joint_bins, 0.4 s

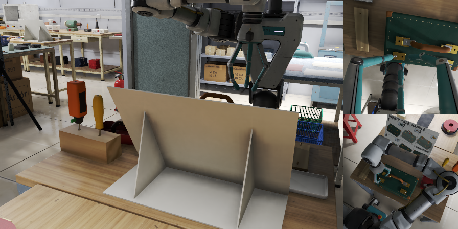R joints 114 29 -88 120 -72 91 21, 347 -8 974, 0 0 -100, -32 -95 0, 44, tips 0 -29 200, 25 14 199, -24 14 199. Torso joints 259. Camera 1371 243 1222, -84 -43 -32, -46 89 1

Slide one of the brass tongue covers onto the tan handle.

115 125 126 134 113 124 84 65 128 128 128 128 128 128 128 128 128 128
